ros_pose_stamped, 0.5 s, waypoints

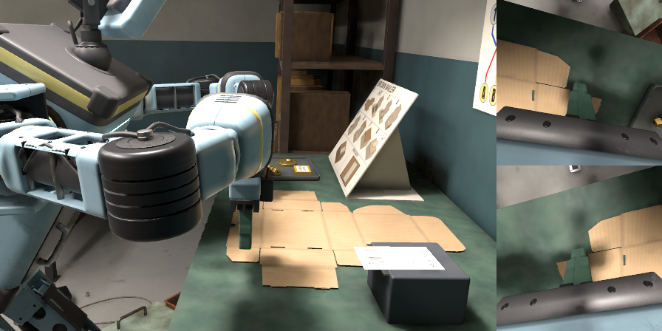R 425 -175 912, 0 0 -100, 5 100 0, 0. L 445 204 909, 0 0 -100, 5 100 0, 0. Base. Camera 422 -941 1253, 1 97 -26, 100 0 1
right_pose: {position: {x: 0.4249, y: -0.1751, z: 0.9122}, orientation: {x: -0.024, y: -1.000, z: 0.001, w: 0.001}}
right_gripper: {position: 0.0000}
left_pose: {position: {x: 0.4446, y: 0.2043, z: 0.9087}, orientation: {x: 0.026, y: 1.000, z: -0.002, w: 0.001}}
left_gripper: {position: 0.0000}
base: {forward: 0.0000, left: 0.0000, turn_left: 0.000}

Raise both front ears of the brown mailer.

right_pose: {position: {x: 0.4269, y: -0.1671, z: 0.8722}, orientation: {x: -0.024, y: -1.000, z: 0.000, w: 0.001}}
left_pose: {position: {x: 0.4446, y: 0.1963, z: 0.8707}, orientation: {x: 0.025, y: 1.000, z: -0.001, w: -0.002}}
left_gripper: {position: 0.0003}
